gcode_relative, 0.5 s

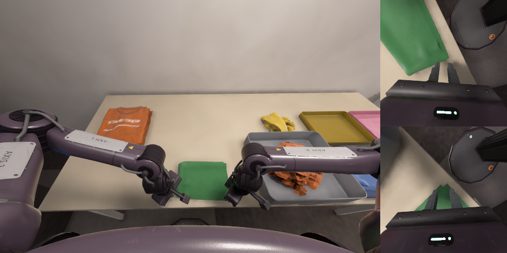R 277 -177 47, 0 0 -100, -77 64 0, 29. L 288 70 61, 11 -13 -98, -82 55 -17, 20. Base. Head 0 50. Camera 132 -1 681, 64 0 -77, 0 -100 0

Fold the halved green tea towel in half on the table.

T1 G91 G1 X6.3 Y-1.4 Z-0.8 A0.0 B0.1 C6.0 S40.2
